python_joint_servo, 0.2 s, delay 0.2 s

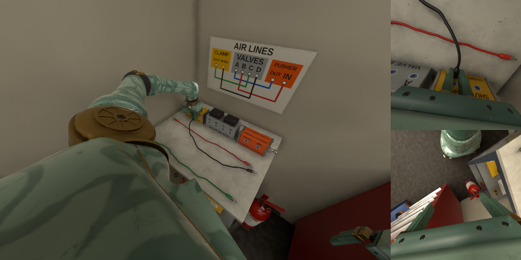R joints 104 36 -108 118 -115 91 -127, 389 -134 185, 0 0 -100, 0 100 0, 110. L joints 65 76 -85 67 111 -69 28, 414 624 57, 12 4 -99, -33 94 0, 12. Torso joints 406. Base. Head 59 45. Camera 86 70 586, 37 61 -70, 85 -52 0
right.servo_j([1.815, 0.634, -1.880, 2.055, -2.010, 1.580, -2.213])
right.gripper.move(0.110)
left.servo_j([1.142, 1.333, -1.489, 1.164, 1.941, -1.211, 0.490])
left.gripper.move(0.012)
torso.move(0.406)
base.move(0.000, 0.000, 0.000)
head.move(1.024, 0.781)

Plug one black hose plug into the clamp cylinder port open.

right.servo_j([1.814, 0.632, -1.880, 2.051, -2.008, 1.580, -2.215])
left.servo_j([1.148, 1.291, -1.478, 1.094, 1.956, -1.227, 0.460])
left.gripper.move(0.000)
head.move(1.023, 0.780)
